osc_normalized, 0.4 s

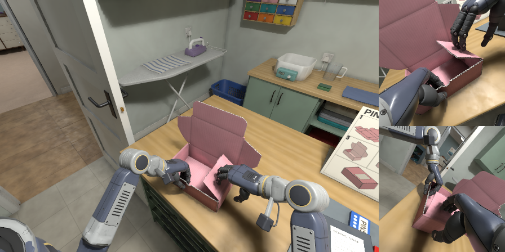R 442 -27 957, 16 26 -95, 49 82 30, 59, tips 15 9 124, 21 80 125, 4 86 125, -12 86 121, -26 84 110. L 456 126 901, -10 -26 -96, -87 49 -4, 0, tips 15 -42 124, 20 -54 125, 4 -53 125, -12 -52 119, -28 -50 109. Base. Head 14 40. Camera 113 20 1488, 74 18 -65, 24 -97 0

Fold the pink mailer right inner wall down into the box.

[0.066, 0.073, -0.052, -0.060, 0.042, 0.141, -0.21, 0.001, 0.002, 0.000, 0.006, 0.011, -0.002, 0.000, -0.013, -0.001, 0.000, 0.000, 0.000, 0.000, 0.000, 0.000, 0.002, 0.000, -0.001, 0.000, 0.000, 0.000, 1.00, 0.009, 0.002, 0.001, 0.000, 0.000, 0.000, 0.002, -0.008, 0.005, 0.000, 0.000, 0.000, 0.000, 0.000, 0.000, 0.000, 0.000, 0.000, 0.000, 0.000]
